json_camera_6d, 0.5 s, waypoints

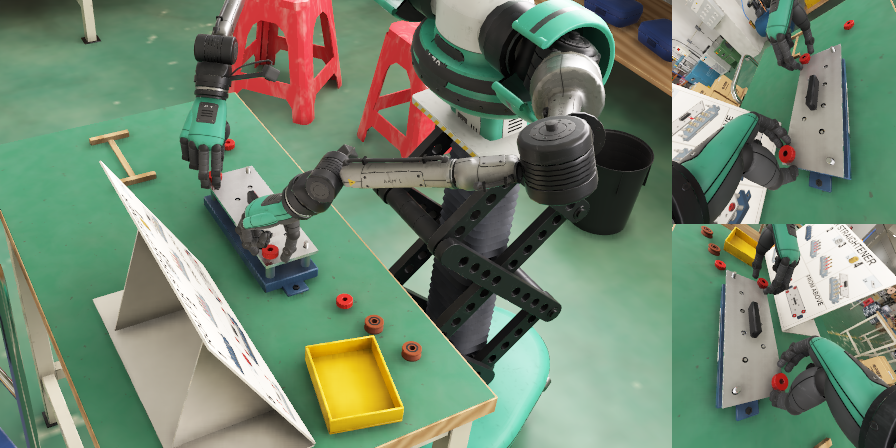R -218 -90 1662, -5 78 62, -12 61 -78, 37, tips 15 21 125, 24 72 125, 6 72 125, -10 40 66, -21 39 60. L -106 42 1506, -5 78 62, 89 31 -32, 36, tips 16 -22 125, 24 -72 126, 6 -73 125, -10 -40 66, -22 -39 60. Base. Camera 1053, 5 -78 -62
{"right": {"position": [-0.218, -0.090, 1.662], "rotation": [0.992, 0.110, -0.061, -0.116, 0.614, -0.781], "gripper": 0.037, "thumb": [0.015, 0.021, 0.125], "index": [0.024, 0.072, 0.125], "middle": [0.006, 0.072, 0.125], "ring": [-0.010, 0.040, 0.066], "little": [-0.021, 0.039, 0.060]}, "left": {"position": [-0.106, 0.042, 1.506], "rotation": [0.448, -0.539, 0.713, 0.893, 0.314, -0.323], "gripper": 0.036, "thumb": [0.016, -0.022, 0.125], "index": [0.024, -0.072, 0.126], "middle": [0.006, -0.073, 0.125], "ring": [-0.010, -0.040, 0.066], "little": [-0.022, -0.039, 0.060]}, "base": [0.000, 0.000, 0.000]}

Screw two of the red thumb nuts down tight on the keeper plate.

{"right": {"position": [-0.217, -0.096, 1.655], "rotation": [0.991, 0.116, -0.062, -0.121, 0.615, -0.779], "gripper": 0.036, "thumb": [0.015, 0.021, 0.125], "index": [0.024, 0.073, 0.125], "middle": [0.006, 0.073, 0.125], "ring": [-0.010, 0.040, 0.066], "little": [-0.021, 0.039, 0.059]}, "left": {"position": [-0.106, 0.042, 1.507], "rotation": [0.451, -0.539, 0.711, 0.891, 0.317, -0.325], "gripper": 0.036, "thumb": [0.016, -0.022, 0.124], "index": [0.024, -0.072, 0.126], "middle": [0.006, -0.073, 0.125], "ring": [-0.010, -0.040, 0.065], "little": [-0.021, -0.039, 0.060]}, "base": [0.000, 0.000, 0.000]}
